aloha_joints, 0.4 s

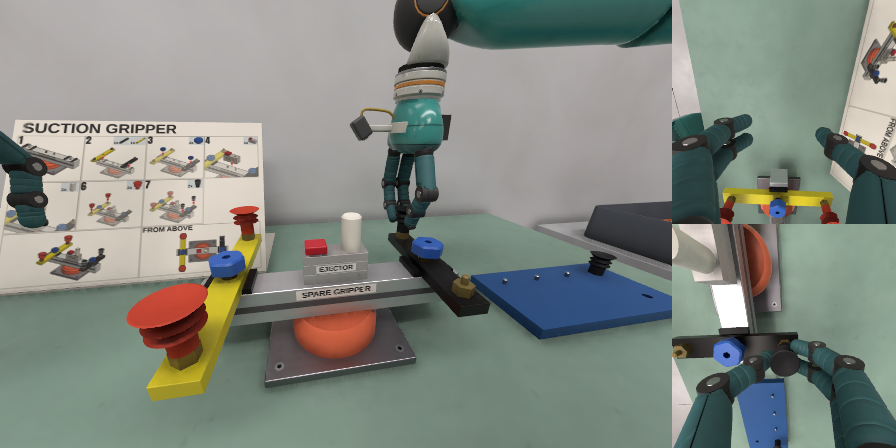R joints 78 71 -62 108 93 -92 69, 438 -259 129, -1 0 -100, 97 -25 -1, 16, tips 0 -18 145, 12 15 147, -12 15 146. L joints 90 57 -67 95 -86 94 43, 484 173 157, 0 0 -100, 97 -25 0, 69, tips 0 44 145, 12 -43 147, -12 -43 147. Torso joints 482. Base. Head -24 20. Camera 193 -38 228, 86 -38 -34, -41 -91 0
[1.568, 0.989, -1.171, 1.666, -1.494, 1.637, 0.759, 0.55, 0.000, 0.044, 0.145, 0.012, -0.043, 0.147, -0.012, -0.043, 0.147, 1.366, 1.246, -1.077, 1.885, 1.629, -1.597, 1.196, 0.13, 0.000, -0.018, 0.145, 0.012, 0.015, 0.147, -0.012, 0.015, 0.146, 0.482, 0.000, 0.000, 0.000, -0.421, 0.350]

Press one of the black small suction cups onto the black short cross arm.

[1.566, 0.988, -1.172, 1.665, -1.494, 1.637, 0.758, 0.55, 0.000, 0.044, 0.145, 0.012, -0.043, 0.146, -0.012, -0.043, 0.146, 1.366, 1.247, -1.076, 1.887, 1.630, -1.598, 1.198, 0.18, 0.000, -0.022, 0.145, 0.012, 0.019, 0.147, -0.012, 0.019, 0.147, 0.482, 0.000, 0.000, 0.000, -0.420, 0.350]
